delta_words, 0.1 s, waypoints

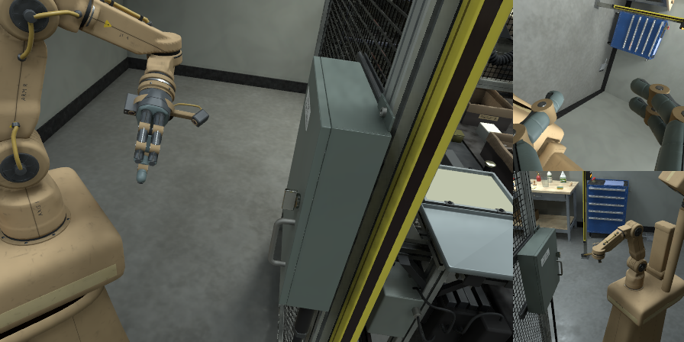R -133 333 478, 3 52 -85, 25 -83 -50, 59, tips 0 -39 122, 10 34 123, -10 34 123. Camera 1539, 7 56 83, 99 -12 0

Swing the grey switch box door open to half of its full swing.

R right 13 down 11 away 19 tipaway 5 ccw 18 tipleft 17t500501500i500502500m500502500
